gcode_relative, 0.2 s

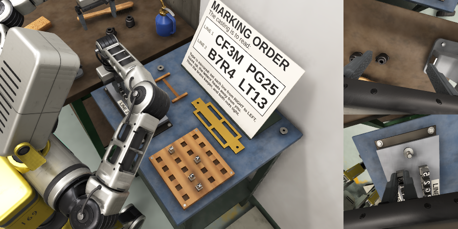R 403 115 44, 0 0 -100, 97 -23 0, 12. L 518 323 164, 0 0 -100, -97 23 0, 110. Base. Camera 52 -487 912, 38 37 -85, 67 -74 -2

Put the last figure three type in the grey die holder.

T1 G91 G1 X0.0 Y0.0 Z0.0 A0.0 B0.0 C0.0 S25.7
